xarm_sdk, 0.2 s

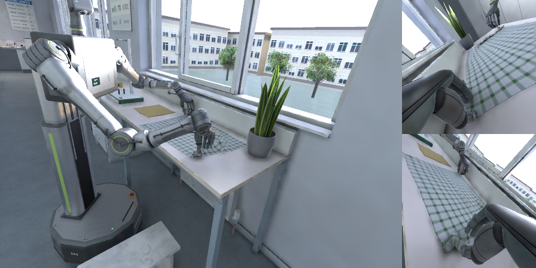R 703 -120 906, 3 12 -99, 14 98 12, 28, tips 18 32 148, 25 78 149, 5 78 149, -15 79 145, -32 81 130. L 536 525 873, 17 -12 -98, -80 56 -20, 24, tips 18 -35 148, 25 -77 149, 5 -77 149, -15 -77 145, -32 -80 130. Camera 738 -1000 1380, -4 91 -41, 99 8 9
right.set_servo_cartesian([702.8, -120.4, 906.0, 173.0, 0.6, 171.8])
right.set_gripper_position(210)
right.move_thumb(17.6, 32.4, 148.2)
right.move_index(24.9, 78.4, 149.3)
right.move_middle(4.7, 78.4, 148.8)
right.move_ring(-15.0, 79.0, 144.9)
right.move_little(-32.3, 81.1, 129.6)
left.set_servo_cartesian([535.6, 525.1, 873.1, -168.2, 0.0, -124.9])
left.set_gripper_position(179)
left.move_thumb(17.8, -34.9, 148.3)
left.move_index(25.1, -76.5, 149.2)
left.move_middle(5.2, -77.0, 148.8)
left.move_ring(-14.9, -77.1, 144.8)
left.move_little(-32.5, -79.6, 130.2)

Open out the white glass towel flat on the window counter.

right.set_servo_cartesian([701.7, -119.0, 894.8, 174.2, 0.0, 174.7])
right.move_thumb(17.9, 32.2, 148.2)
right.move_middle(4.8, 78.5, 148.8)
right.move_ring(-15.0, 79.1, 144.9)
right.move_little(-32.2, 81.3, 129.6)
left.set_servo_cartesian([535.9, 525.2, 871.8, -168.1, 0.0, -125.0])
left.set_gripper_position(192)
left.move_thumb(17.0, -32.5, 147.9)
left.move_little(-33.2, -79.1, 130.0)
